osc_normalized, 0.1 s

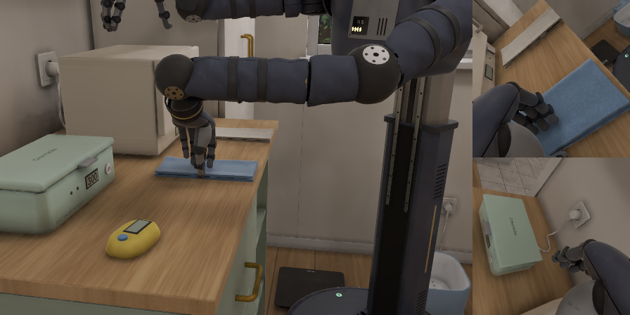R 584 -197 291, 0 0 -100, 100 0 0, 96, tips 15 -12 123, 21 106 124, 4 106 125, -13 107 122, -28 104 102. L 535 -45 25, -2 -2 -100, 70 72 -3, 34, tips 15 -22 124, 21 -72 125, 4 -72 126, -12 -72 122, -28 -74 109. Camera 968 681 329, -54 -77 -32, -82 58 0

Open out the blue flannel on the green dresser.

[0.000, 0.000, 0.000, 0.000, 0.000, 0.000, -1.00, 0.000, 0.000, 0.000, 0.000, 0.000, 0.000, 0.000, 0.000, 0.000, 0.000, 0.000, 0.000, 0.000, 0.000, 0.000, 0.000, 0.004, -0.017, 0.000, 0.001, 0.010, 0.29, 0.000, 0.000, 0.000, 0.000, 0.000, 0.000, 0.000, 0.000, 0.000, 0.000, 0.000, 0.000, 0.000, 0.000, 0.000]
